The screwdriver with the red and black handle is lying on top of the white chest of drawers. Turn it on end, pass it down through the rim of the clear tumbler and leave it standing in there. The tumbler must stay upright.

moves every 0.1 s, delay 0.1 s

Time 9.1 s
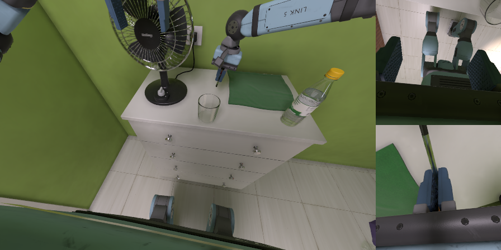C552 R532574370486599499407487534005e607497305 L473523340500600500599500484094e384521331

R497484495497507507500
R496479494495509509500
R494476493493511511500
R494475492493512512500
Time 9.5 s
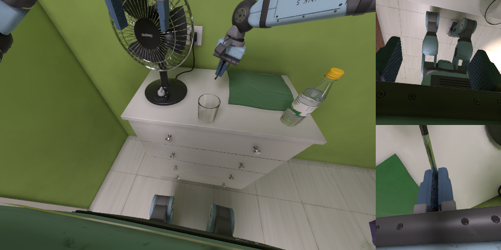C552 R531567368474596496414478546005e611496303 L473523340500600500599500484094e384521331

R493476491494513512500
R493478490494513513500
R493479489493512513500
R493480489493512512500
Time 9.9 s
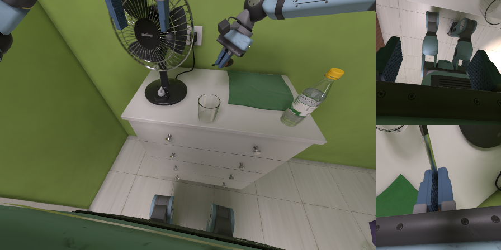C552 R527556364455589494430469564005e618496299 L473523340500600500599500484094e384521332

R492480490494512512500
R492482489494512512500e515499490
R492483488493512513500e514500490
R492484488493512513500
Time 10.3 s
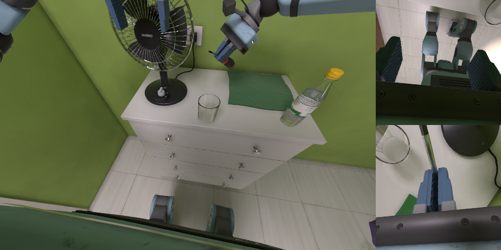C552 R524548359438579495449465579005e624497295 L473523340500600500599500484094e384521331

R492486488493512512500
R492487489494513512500
R492488488494512512500
R492488488494512512500
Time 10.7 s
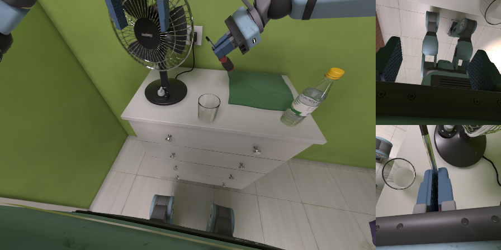C552 R520542354424565501473466590005e631497290 L473523340500600500599500484094e384521331

R492490488493512513500
R493492488493512513500
R494494489494512512500
R493495489494512512500
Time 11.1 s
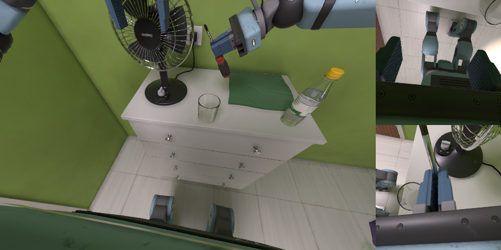C552 R517538349414550511496473596005e636499286 L473523340500600500599500484094e384521331

R493496489493513512500
R494497490493513512500
R495499490494512512500
R495500491494512512500
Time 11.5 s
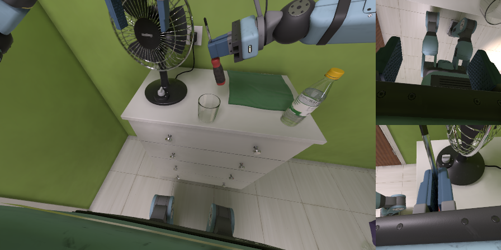C552 R514536344410536524519484597005e640501283 L473523340500600500599500484094e384521331

R495501492494512512500
R495502494495510510500
R497503495495508508500
R498502497497506506500
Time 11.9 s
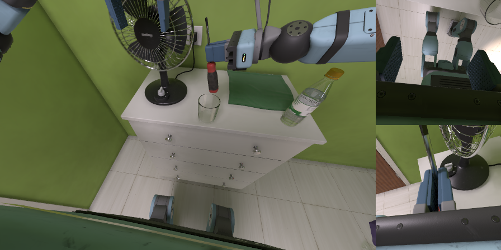C552 R512537341410524536536497593005e642504283 L473523340500600500599500484094e384521331

R499501498498503504500
R500501499499501502500
hold
hold
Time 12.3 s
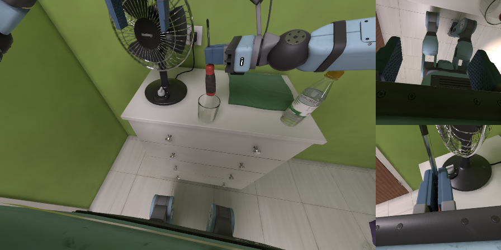C552 R512538340410520540541501591005e643507283 L473523340500600500599500484094e384521331

hold
R500503500
R500507499
R501515500499501501500
R501523501498501501500
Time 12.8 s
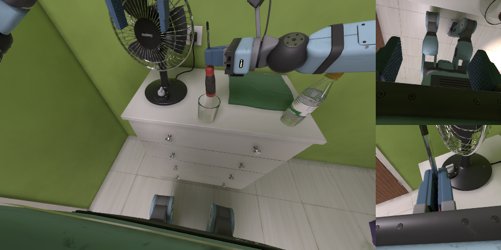C552 R512539340410520540541501591005e643508284 L473523340500600500599500484094e384521331

R501529501498500500500
R500530501499500498500
R499530500499500497500
R498528499499500497500
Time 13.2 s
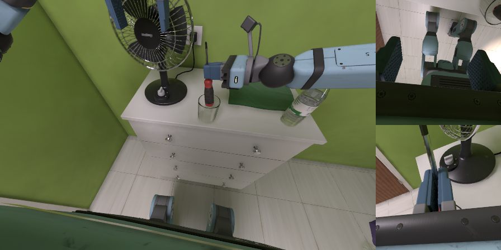C552 R512551341411521540541503591005e643517286 L473523340500600500599500484094e384521331

R499524500499500498500
R499520501499500498500
R499515501
R499510500499500499500
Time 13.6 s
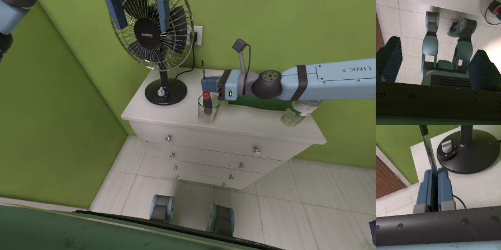C552 R511562341411525539541503591005e642522289 L473523340500600500599500484094e384521331

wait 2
R500501500
hold
R500501500500500500526
hold
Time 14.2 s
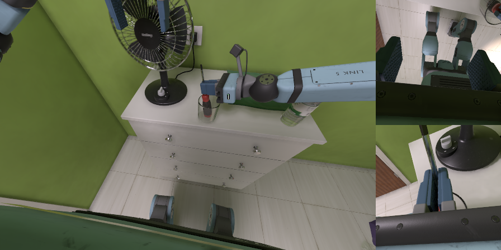C552 R511564341412526539541503591005e642523290 L473523340500600500599500484094e384521332

hold
hold
R501499499500500500516
R504498498
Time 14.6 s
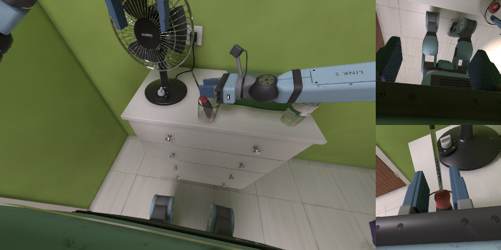C552 R511564341412526539541503591031e642523289 L473523340500600500599500484094e384521331

R508495497500501500500
R516490494
R524485492500502500500
R531480491500502500500
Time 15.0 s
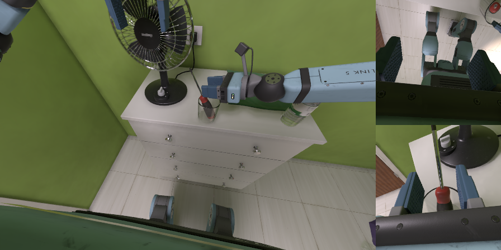C552 R515562339412526540542503591047e645521286 L473523340500600500599500484094e384521331

R535476492500502500533
R532476494500502500500
R525480497
R516486499500501500500
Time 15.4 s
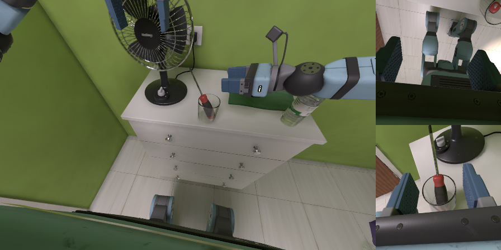C552 R529552336414526543545503589074e655515271 L473523340500600500599500484094e384521332

R510492501
R505497501
hold
hold
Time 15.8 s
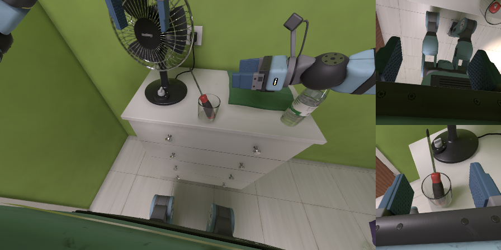C552 R534548336414526544546503589080e658512266 L473523340500600500599500484094e384521332

hold
hold
hold
hold
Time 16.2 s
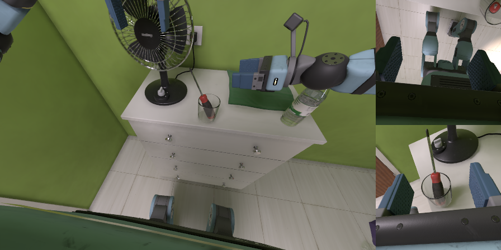C552 R534548336414526544546503589080e658512266 L473523340500600500599500484094e384521331

hold
hold
hold
hold
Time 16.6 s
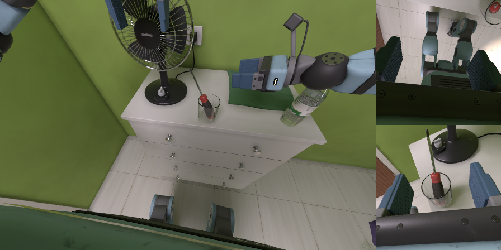C552 R534548336414526544546503589080e658512266 L473523340500600500599500484094e384521331

done
